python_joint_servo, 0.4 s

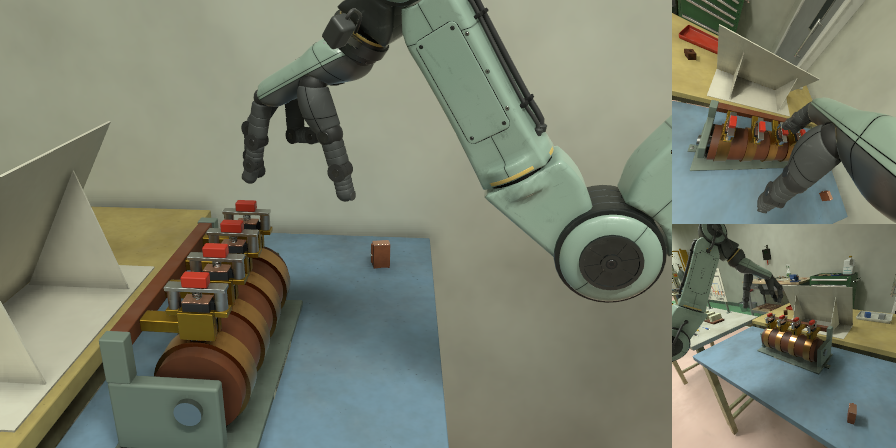R joints 10 28 120 -12 -111 12, 633 -120 1114, 2 1 -100, 87 -50 1, 115, tips 19 -13 147, 30 120 151, 8 126 150, -13 48 80. Torso joints 699. Base. Camera 528 546 1332, 8 -92 -38, -100 -8 -1
arm.servo_j([0.178, 0.492, 2.087, -0.209, -1.942, 0.212])
arm.gripper.move(0.115)
arm.move_thumb(0.019, -0.013, 0.147)
arm.move_index(0.030, 0.120, 0.151)
arm.move_middle(0.008, 0.126, 0.150)
arm.move_ring(-0.013, 0.048, 0.080)
torso.move(0.699)
base.move(0.000, 0.000, 0.000)

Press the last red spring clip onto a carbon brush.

arm.servo_j([0.222, 0.498, 2.120, -0.141, -1.984, 0.116])
arm.move_index(0.031, 0.125, 0.149)
